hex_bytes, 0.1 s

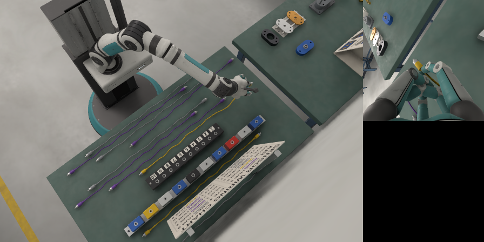R 310 1225 624, 60 71 36, -70 69 -18, 18, tips 0 20 115, 7 -3 143, -15 -15 88, -8 6 144, -23 -8 146. Base. Camera 1311, -1 94 34, 100 1 0

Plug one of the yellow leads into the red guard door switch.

88880D76A7C389A6C5E31800800800800800800800800800800800800800800800800800800
